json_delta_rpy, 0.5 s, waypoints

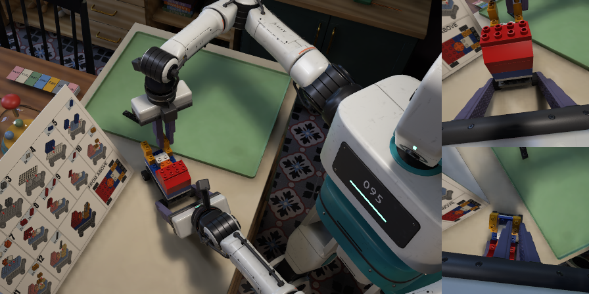R 347 -439 118, -1 0 -100, -100 2 1, 15. L 373 -330 19, -1 -76 -64, -100 1 0, 89. Base. Camera 658 230 1110, -34 -48 -81, -85 52 5

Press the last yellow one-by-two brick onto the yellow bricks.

{"right": {"position": {"x": -1.3, "y": -1.9, "z": -1.7}, "rotation": {"roll": -0.2, "pitch": -0.4, "yaw": 0.4}, "grip": 0.00}, "left": {"position": {"x": -0.4, "y": -0.3, "z": 0.6}, "rotation": {"roll": 0.0, "pitch": -0.1, "yaw": -0.1}, "grip": 0.62}, "base": {"forward": -0.2, "left": 0.0, "turn_left": 0.0}}
